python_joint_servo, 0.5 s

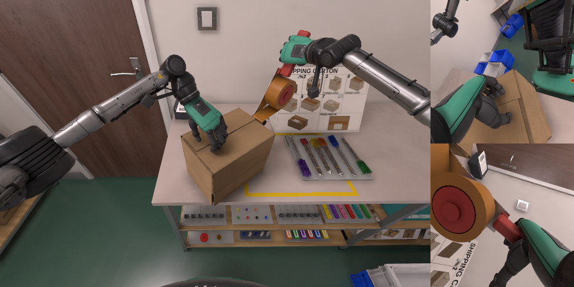R joints 70 45 -61 77 50 -31 -52, 735 -271 1181, 82 -39 -41, 43 90 0, 49, tips 6 -25 116, 20 41 66, 5 38 66, -8 32 62, -19 31 89. L joints 67 23 -62 75 -81 92 98, 465 27 1039, 6 -3 -100, 62 78 1, 44, tips 15 -17 124, 21 -76 126, 4 -76 125, -13 -77 121, -28 -79 109. Torso joints 370. Base. Head 0 45. Camera 91 -1 1429, 69 0 -72, 0 -100 0
right.servo_j([1.227, 0.787, -1.057, 1.339, 0.877, -0.548, -0.907])
right.gripper.move(0.049)
right.move_thumb(0.006, -0.025, 0.116)
right.move_index(0.020, 0.041, 0.066)
right.move_middle(0.005, 0.038, 0.066)
right.move_ring(-0.008, 0.032, 0.062)
right.move_little(-0.019, 0.031, 0.089)
left.servo_j([1.166, 0.405, -1.079, 1.310, -1.415, 1.605, 1.708])
left.gripper.move(0.044)
left.move_thumb(0.015, -0.017, 0.124)
left.move_index(0.021, -0.076, 0.126)
left.move_middle(0.004, -0.076, 0.125)
left.move_ring(-0.013, -0.077, 0.121)
left.move_little(-0.028, -0.079, 0.109)
torso.move(0.370)
base.move(0.000, 0.000, 0.000)
head.move(0.000, 0.786)

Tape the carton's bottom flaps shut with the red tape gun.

right.servo_j([1.217, 0.795, -1.041, 1.424, 0.756, -0.601, -0.817])
right.gripper.move(0.051)
right.move_thumb(0.007, -0.026, 0.116)
right.move_index(0.020, 0.043, 0.059)
right.move_middle(0.005, 0.039, 0.065)
right.move_ring(-0.008, 0.034, 0.059)
right.move_little(-0.018, 0.032, 0.089)
left.servo_j([1.159, 0.406, -1.083, 1.309, -1.421, 1.599, 1.703])
left.gripper.move(0.048)
left.move_thumb(0.015, -0.016, 0.125)
left.move_index(0.021, -0.080, 0.126)
